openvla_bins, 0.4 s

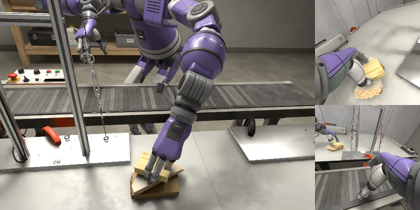R -240 -194 805, 28 88 38, -40 46 -79, 96, tips 15 -10 124, 24 103 125, 7 103 126, -10 40 66. L -6 155 531, -26 77 59, 31 -51 80, 51, tips 15 -14 124, 23 -80 125, 6 -80 125, -10 -43 56. Camera 472, 6 -82 -57

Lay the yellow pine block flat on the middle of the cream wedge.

128 128 128 128 128 128 255 128 128 128 128 128 128 128 128 128 128 128 128 127 134 132 128 128 128 98 128 128 128 128 128 128 128 128 128 128 128 128
